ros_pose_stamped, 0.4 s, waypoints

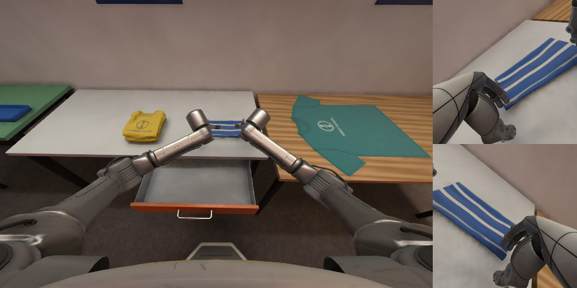R 715 -161 884, -1 0 -100, 100 0 -1, 49, tips 13 18 134, 25 83 136, 7 83 135, -12 84 131. L 708 62 885, -1 0 -100, -100 1 1, 43, tips 14 -21 134, 25 -80 135, 6 -81 135, -11 -81 131. Base. Head 0 50. Camera 134 0 1501, 64 0 -77, 0 -100 0
right_pose: {position: {x: 0.7148, y: -0.1608, z: 0.8840}, orientation: {x: -0.708, y: -0.706, z: 0.005, w: 0.004}}
right_gripper: {position: 0.0488}
right_thumb: {thumb_x: 0.0133, thumb_y: 0.0183, thumb_z: 0.1342}
right_index: {index_x: 0.0250, index_y: 0.0831, index_z: 0.1355}
right_middle: {middle_x: 0.0066, middle_y: 0.0834, middle_z: 0.1355}
right_ring: {ring_x: -0.0116, ring_y: 0.0838, ring_z: 0.1314}
left_pose: {position: {x: 0.7082, y: 0.0620, z: 0.8853}, orientation: {x: 0.705, y: -0.710, z: -0.003, w: 0.006}}
left_gripper: {position: 0.0428}
left_thumb: {thumb_x: 0.0138, thumb_y: -0.0215, thumb_z: 0.1338}
left_index: {index_x: 0.0245, index_y: -0.0803, index_z: 0.1350}
left_middle: {middle_x: 0.0060, middle_y: -0.0806, middle_z: 0.1350}
left_ring: {ring_x: -0.0112, ring_y: -0.0807, ring_z: 0.1314}
base: {forward: 0.0000, left: 0.0000, turn_left: 0.000}
head: {pan: 0.001, tilt: 0.874}

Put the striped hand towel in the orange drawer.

right_pose: {position: {x: 0.7588, y: -0.1613, z: 0.8543}, orientation: {x: -0.709, y: -0.706, z: 0.001, w: 0.001}}
right_thumb: {thumb_x: 0.0134, thumb_y: 0.0180, thumb_z: 0.1342}
right_index: {index_x: 0.0250, index_y: 0.0824, index_z: 0.1355}
right_middle: {middle_x: 0.0066, middle_y: 0.0835, middle_z: 0.1354}
right_ring: {ring_x: -0.0116, ring_y: 0.0839, ring_z: 0.1314}
left_pose: {position: {x: 0.7587, y: 0.0594, z: 0.8555}, orientation: {x: 0.705, y: -0.709, z: 0.002, w: 0.001}}
left_gripper: {position: 0.0425}
left_thumb: {thumb_x: 0.0140, thumb_y: -0.0216, thumb_z: 0.1338}
left_index: {index_x: 0.0245, index_y: -0.0794, index_z: 0.1349}
left_ring: {ring_x: -0.0112, ring_y: -0.0808, ring_z: 0.1313}
